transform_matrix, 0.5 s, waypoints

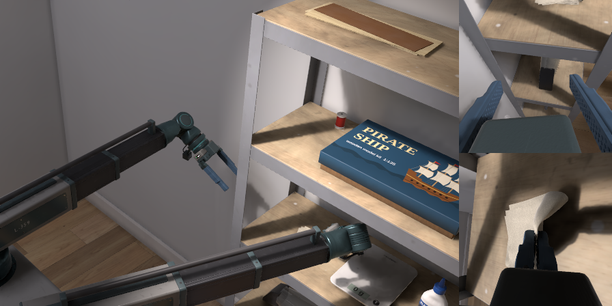R 818 -329 842, 40 58 -71, 0 -78 -63, 3. L 808 28 868, 21 -77 -60, -96 -27 0, 80. Camera -324 -895 1993, 63 52 -57, 67 -74 7
right matrix: 0.915 0.004 0.403 0.818 -0.251 -0.777 0.578 -0.329 0.315 -0.630 -0.710 0.842; gripper: 0.003
left matrix: 0.164 -0.964 0.211 0.808 -0.578 -0.268 -0.771 0.028 0.799 0.004 -0.601 0.868; gripper: 0.080

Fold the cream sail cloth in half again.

right matrix: 0.913 0.005 0.408 0.817 -0.253 -0.777 0.576 -0.330 0.320 -0.629 -0.708 0.843; gripper: 0.032
left matrix: 0.164 -0.964 0.211 0.808 -0.578 -0.268 -0.771 0.028 0.800 0.004 -0.601 0.868
